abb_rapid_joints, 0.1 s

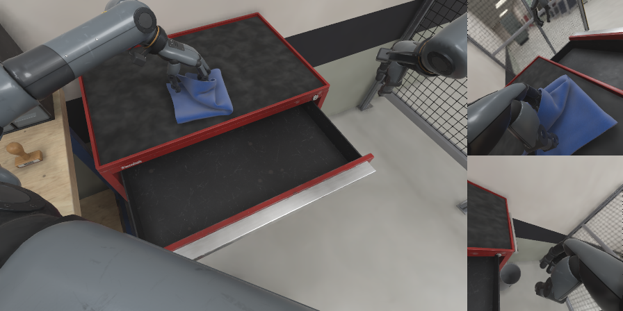R joints 73 68 -66 97 -121 59 -127, 644 -150 1092, 13 1 -99, 99 4 13, 26, tips 17 25 123, 25 68 124, 6 68 125, -14 68 121. L joints 26 71 -24 101 93 -63 -32, 575 319 1001, -1 1 -100, -59 81 1, 52, tips 17 -13 124, 27 -81 125, 6 -81 125, -16 -81 121. Torso joints 734. Camera 116 24 1474, 50 18 -84, 34 -94 0
T_ROB_R: MoveAbsJ [73.4,67.5,-66.5,97.3,-120.7,58.6,-127.4], vmax, fine, tool0;
T_ROB_R: g_MoveTo 26.4;
T_ROB_R: Set_thumb [16.6,25.4,123.2];
T_ROB_R: Set_index [25.5,68.2,124.4];
T_ROB_R: Set_middle [5.6,68.4,124.5];
T_ROB_R: Set_ring [-14.5,68.3,121.1];
T_ROB_L: MoveAbsJ [25.6,70.5,-24.2,100.8,92.9,-62.5,-31.9], vmax, fine, tool0;
T_ROB_L: g_MoveTo 51.8;
T_ROB_L: Set_thumb [16.7,-12.6,123.6];
T_ROB_L: Set_index [26.6,-80.8,124.9];
T_ROB_L: Set_middle [5.6,-81.0,124.8];
T_ROB_L: Set_ring [-15.7,-81.2,120.9];
Set_torso [733.6];

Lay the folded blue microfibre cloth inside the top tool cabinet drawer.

T_ROB_R: MoveAbsJ [73.4,67.5,-66.5,97.3,-120.7,58.7,-127.4], vmax, fine, tool0;
T_ROB_R: g_MoveTo 26.2;
T_ROB_R: Set_thumb [16.7,24.9,123.2];
T_ROB_R: Set_index [25.2,68.6,124.3];
T_ROB_R: Set_middle [5.6,68.3,124.6];
T_ROB_R: Set_ring [-14.8,67.8,121.1];
T_ROB_L: MoveAbsJ [22.2,73.4,-22.3,103.8,94.7,-61.3,-32.0], vmax, fine, tool0;
T_ROB_L: g_MoveTo 51.9;
T_ROB_L: Set_thumb [16.7,-11.9,123.5];
T_ROB_L: Set_index [26.5,-80.5,124.9];
T_ROB_L: Set_middle [5.6,-80.8,124.5];
T_ROB_L: Set_ring [-16.0,-80.5,121.3];
